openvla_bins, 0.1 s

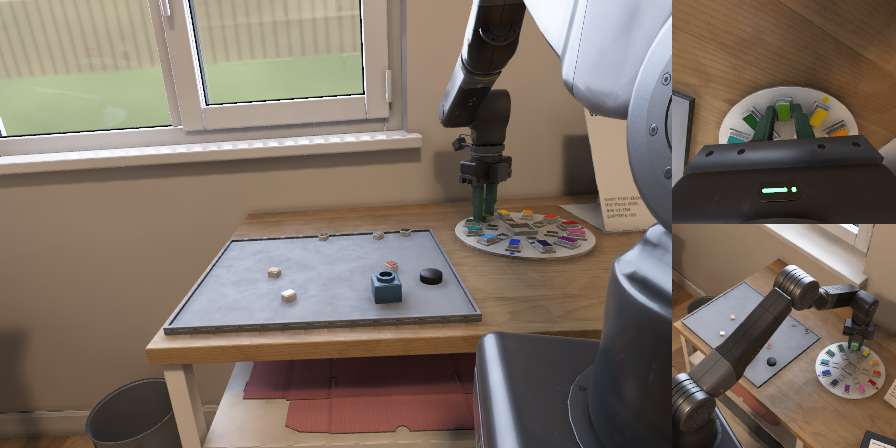R 332 -26 885, 7 94 32, 87 -22 45, 26. Base. Camera 312, -7 -94 -32

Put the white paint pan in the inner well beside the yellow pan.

127 122 126 127 128 128 70 128 128 128
